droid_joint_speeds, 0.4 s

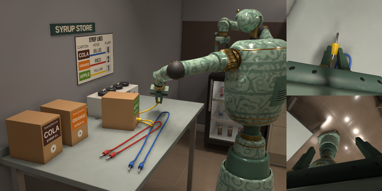R joints 127 44 -98 105 -106 121 -160, 430 -200 1202, 0 0 -100, 0 -100 0, 110. L joints 56 84 -70 113 98 -53 -6, 439 379 934, 38 -29 -88, -71 -70 -7, 16. Torso joints 356. Base. Camera -873 1468 1460, 77 -57 -28, -59 -81 1

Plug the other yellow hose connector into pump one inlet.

[0.00, 0.00, 0.00, 0.00, 0.00, 0.00, 0.00, 0.00, -0.11, 0.16, -0.02, 0.16, -1.10, -0.05, 1.53, 1.00, 0.000, 0.000, 0.000, 0.000]
